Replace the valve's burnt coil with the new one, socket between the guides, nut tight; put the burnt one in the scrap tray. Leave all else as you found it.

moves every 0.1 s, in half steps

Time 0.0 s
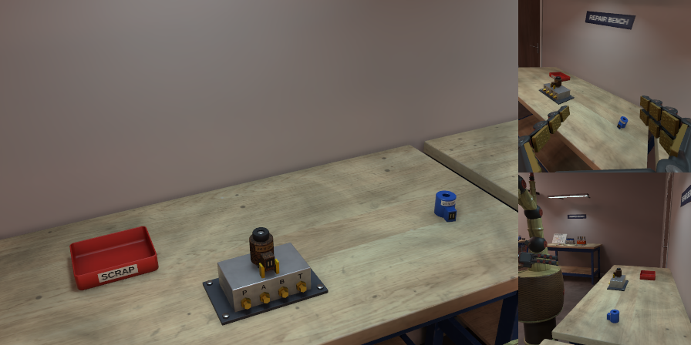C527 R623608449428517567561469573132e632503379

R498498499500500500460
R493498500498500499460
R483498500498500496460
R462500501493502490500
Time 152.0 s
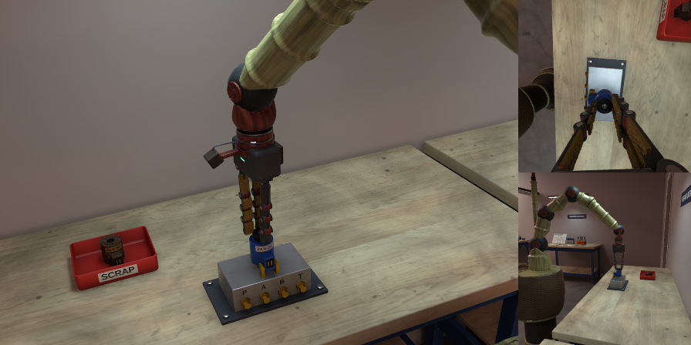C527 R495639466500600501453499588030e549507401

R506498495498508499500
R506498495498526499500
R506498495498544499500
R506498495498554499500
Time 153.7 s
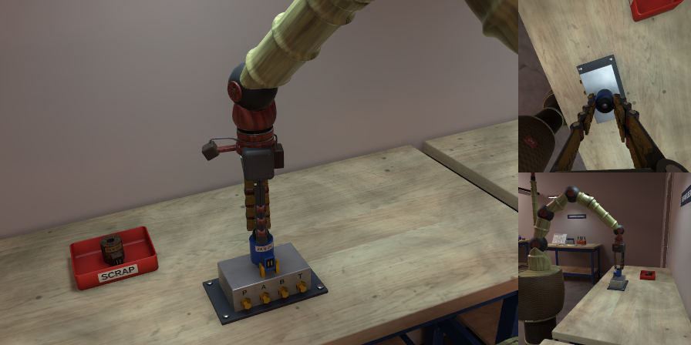C527 R495639467499600501489499599038e549508401

R503498500
R504498501500500500523
R505490496500502500500
R506478495498504499500
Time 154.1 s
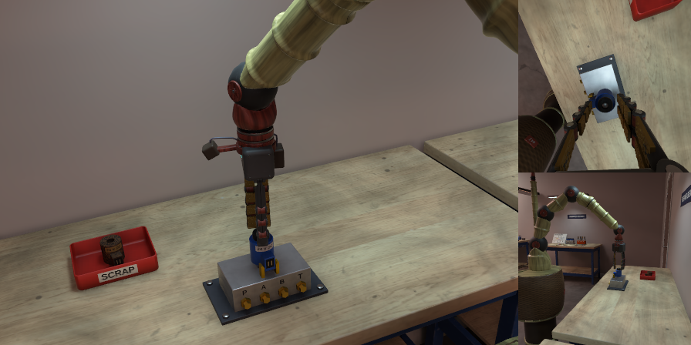C527 R495638466500600500490500600057e549507401

R508458493500504500500
R509442492
R513440485508502509500
R519450481518500516500
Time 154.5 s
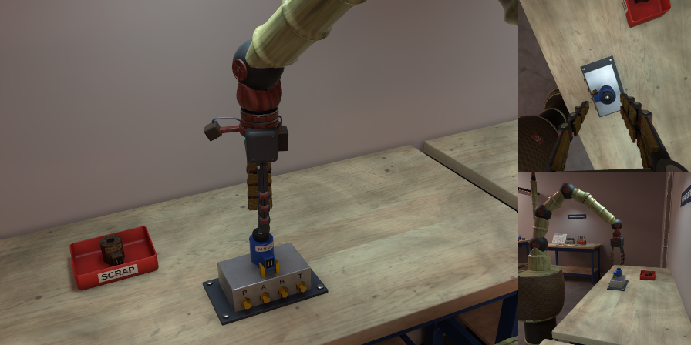C527 R497628464496600505492495600065e554502395

R525456476525500521500
R527456473528500523500
R527460470528500523500
R527460470528500523500
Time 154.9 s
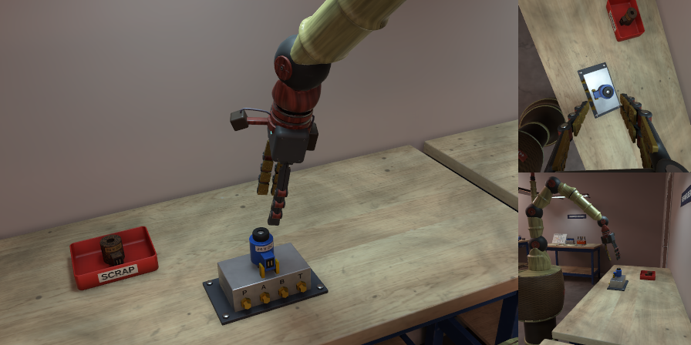C527 R502620458480595525494474596065e568493378

R525464473525500521500
R524468478521500518500
R516476485515500513500
R512484491508502509500
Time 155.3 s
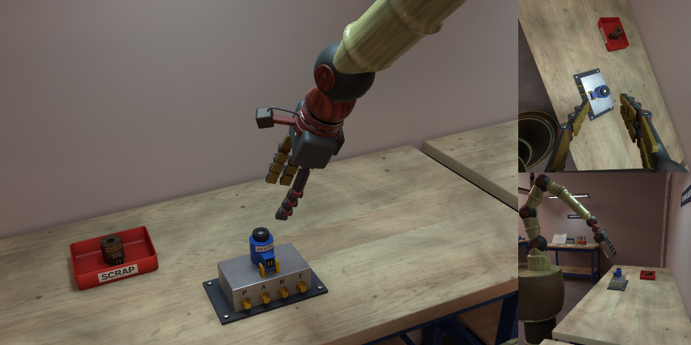C527 R505614454468587538498460592065e580490365

hold
R503496500500500500500
R503496500
hold
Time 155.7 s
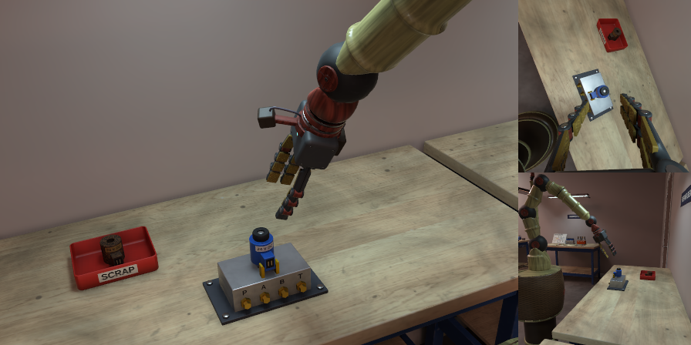C527 R506614453468587538499459591065e581490364

hold
hold
hold
hold
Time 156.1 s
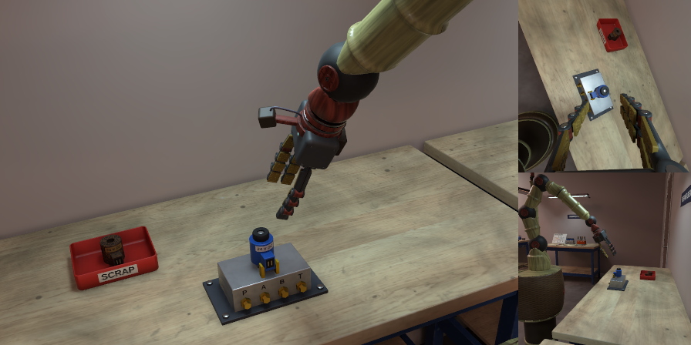C527 R506614453468587538499459591065e581490364

hold
hold
hold
hold
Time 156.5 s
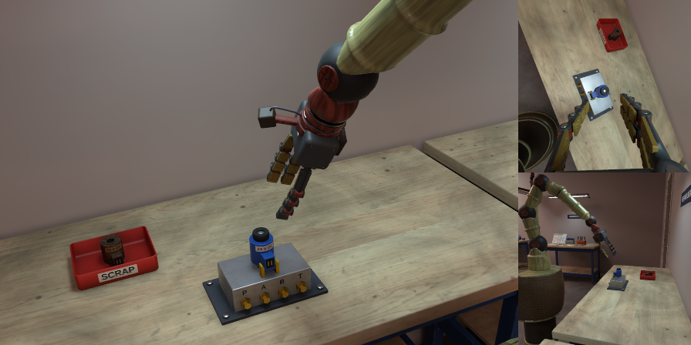C527 R506614453468587538499459591065e581490364

hold
hold
hold
hold
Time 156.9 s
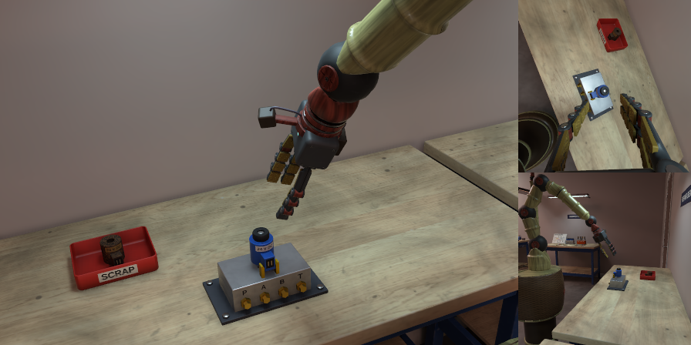C527 R506614453468587538499459591065e581490364

done
